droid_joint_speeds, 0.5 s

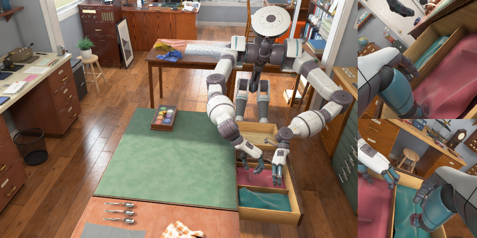R joints 118 16 -80 32 117 -66 -63, 1020 -96 865, 4 9 -99, 34 94 10, 25, tips 21 36 153, 30 81 154, 6 81 154. L joints 106 33 -93 89 14 -51 69, 933 66 725, 39 9 -91, -90 25 -36, 68, tips 22 -14 153, 30 -103 155, 6 -103 154. Torso joints 326. Base. Camera 2113 -292 1849, -83 -13 -55, -16 99 0

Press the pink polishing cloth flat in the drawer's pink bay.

[0.00, 0.00, 0.00, 0.00, 0.00, 0.00, 0.00, 0.79, 0.000, 0.000, 0.000, 0.000, 0.000, 0.000, 0.000, 0.000, 0.000, 0.01, -0.04, 0.01, -0.09, 0.03, 0.05, -0.04, 0.42, -0.001, 0.003, 0.001, 0.000, 0.000, 0.000, 0.000, 0.000, 0.000, 0.000, 0.000, 0.000, 0.000]
